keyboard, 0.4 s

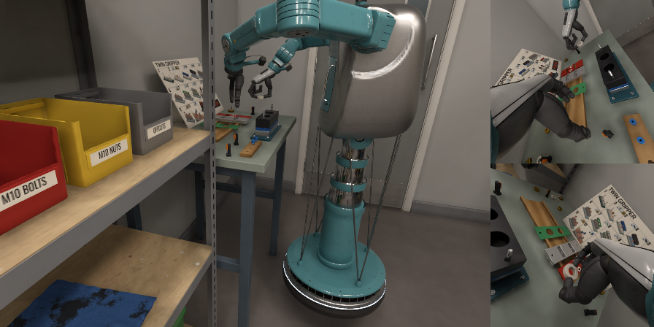R 74 251 1407, 0 100 -1, -99 0 -12, 15, tips 17 25 106, 18 66 108, 6 44 64. L -27 206 1100, 0 100 0, 14 0 -99, 70, tips 15 -4 124, 21 -89 125, 4 -89 125. Base. Camera 1210, 1 37 93, 100 -3 0

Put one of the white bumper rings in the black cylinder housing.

R> a3 r7 s38 e9 x4
